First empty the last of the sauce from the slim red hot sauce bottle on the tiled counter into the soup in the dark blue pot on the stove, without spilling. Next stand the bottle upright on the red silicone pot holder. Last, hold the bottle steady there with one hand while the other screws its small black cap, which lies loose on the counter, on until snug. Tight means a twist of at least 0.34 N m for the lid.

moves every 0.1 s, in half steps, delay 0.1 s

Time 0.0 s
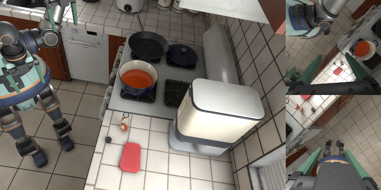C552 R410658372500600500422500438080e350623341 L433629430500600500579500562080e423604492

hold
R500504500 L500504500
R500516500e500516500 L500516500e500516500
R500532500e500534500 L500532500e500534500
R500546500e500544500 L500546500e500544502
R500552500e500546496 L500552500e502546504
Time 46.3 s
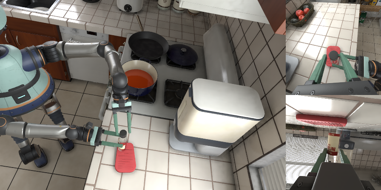C552 R503720351599505491509500600040e373706354 L502700349519576438404501472044e471671453

L500500500496418498500
L500500500496418496500
L502498500495418494500
L502498500498420496500
L500500500498420496500
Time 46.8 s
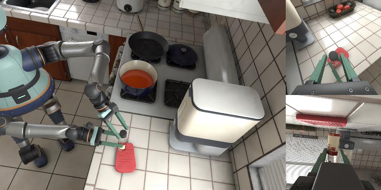C552 R503720351599505491509500600040e373706354 L502700349561573469455500411044e464661436

L498500500500422496500
L500498498499428494500
L500498498499434494500
L498500500500446496500
L498500500500460498500
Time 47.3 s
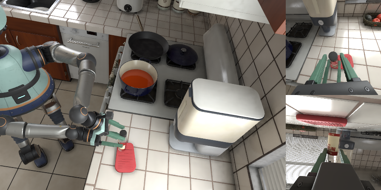C552 R503720351599505491509500600040e373706354 L502700349570570515520500402044e449664408

L502498500500468498460
L500498500500478498460
L500500500500490498460
hold
hold
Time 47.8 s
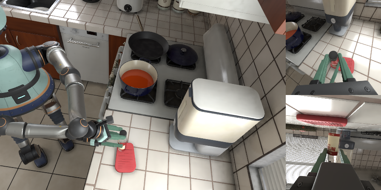C552 R503720351599505491509500600040e373706354 L501701349565570529540500408031e439669398

L502500500500508500500
L502500500500520500500
L504500502500532500500
L504500502500542500500
L502502500500548500500e555466583
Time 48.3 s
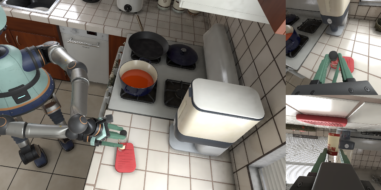C552 R503720351599505491509500600040e373706354 L502701349569570520527500404030e447665407

L502502500500550500500
L500502500500550500500
R500500500 L502502500500550500500
L502502500500550502500
L500504500500550502500
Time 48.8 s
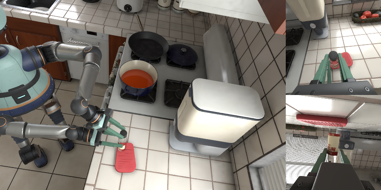C552 R503720351599505491509500600040e373706354 L502700349571569487482500402030e460659428

L500504500500550500500
L500504500502550502500
L500504498502550502500
L500506500500550502500
L500506500500548502500
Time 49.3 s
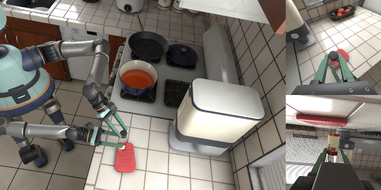C552 R503720351599505491509500600040e373706354 L502700349555569454436500423030e469664449

L500506498502548500500
L498508498502550502500
L498506498502550502500
L500508498502550502500
L498508498502550502500
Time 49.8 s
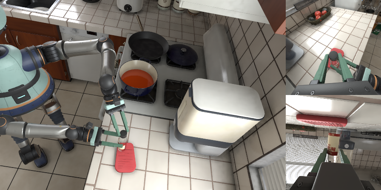C552 R503720350599505491509500600040e373706354 L502700349530569434409500459030e471671458

L498508498502548502500
L498508498502550502500
L498508498502546500500
L498508498502540500500
L496508498502536500500
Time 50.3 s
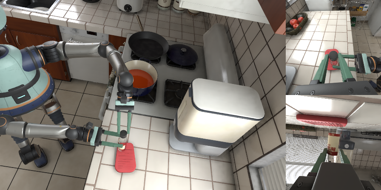C552 R503720351599505490510500600040e373706354 L502700349500569428400500500030e472676454

L498508498502536502500
L498508498502536502500
L496506498502536500500
L496506498502536500500
L496506498502536500500
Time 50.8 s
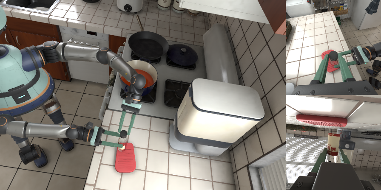C552 R504720350599505489511500599040e374706354 L502700349478569431405500531030e470677441

L494506499502528500500
L494506499502516500500
L494506501
hold
hold
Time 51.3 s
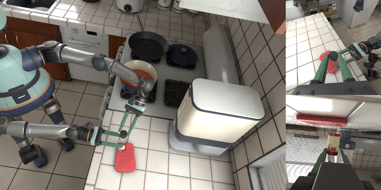C552 R503720350599505489511500599040e373706354 L502700349469569435410500544030e467676432

hold
hold
hold
hold
R500500502500498500530 L494506501502504500531
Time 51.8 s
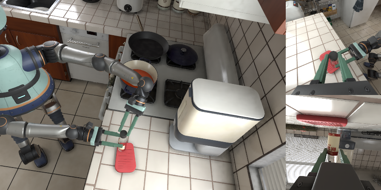C552 R503720350599505489511500599040e373706354 L502700349469569435410500544030e467676432

hold
hold
hold
hold
hold
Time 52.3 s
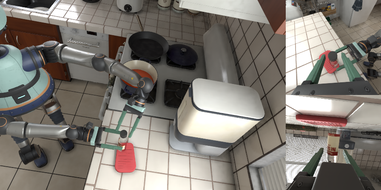C552 R503720351599505490510500600070e373706354 L502701349468570436411500545061e467676432

R494496501 L500496500
R472490503 L494482505
R448488501 L489468511
R428488503 L480458520
R414486509 L469458531
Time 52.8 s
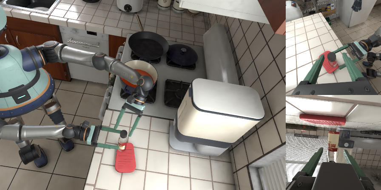C552 R496718351599505490510500600070e366702340 L500696351468570436411500545061e469674436

R416486509 L466462536e513488571
R430486507 L467470532
R456490503 L478482518
hold
hold
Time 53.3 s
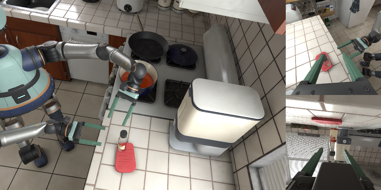C552 R478715353599505490510500600070e355698329 L493688358468570436411500545061e471672449

L500500500
hold
hold
hold
hold
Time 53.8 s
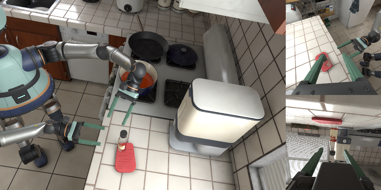C552 R478715353599505490510500600070e355698329 L493688358468570436411500545061e471672448

hold
hold
hold
hold
hold
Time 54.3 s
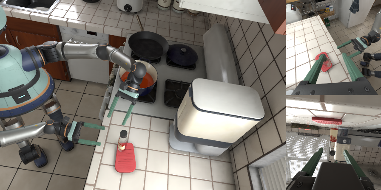C552 R479715353599505490510500600070e355698329 L493688358468570436411500545061e471672448

hold
hold
hold
hold
hold
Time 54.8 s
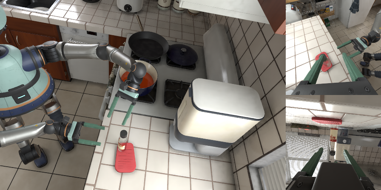C552 R479715353599505490510500600070e355698329 L493688358468570436411500545061e471672448

done
